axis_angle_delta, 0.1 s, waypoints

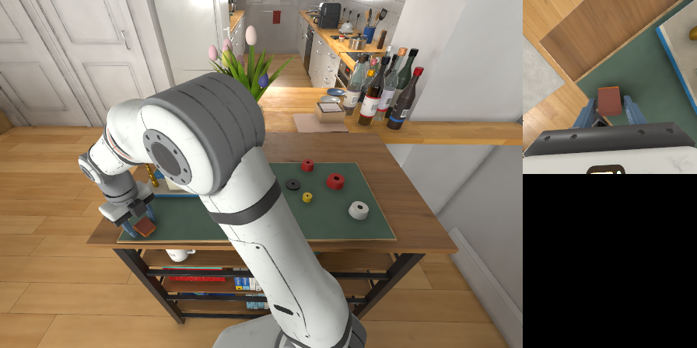R 443 357 34, 1 0 -100, 70 -72 0, 51. Base. Head -15 42. Camera 5 129 553, 72 -19 -67, -26 -97 0

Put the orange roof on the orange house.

position: 0.0 0.0 -0.1; rotation: -0.16 0.44 0.89 0.3; gripper: 2.8
base: 0.1 0.0 0.0
head: 0.4 -0.2
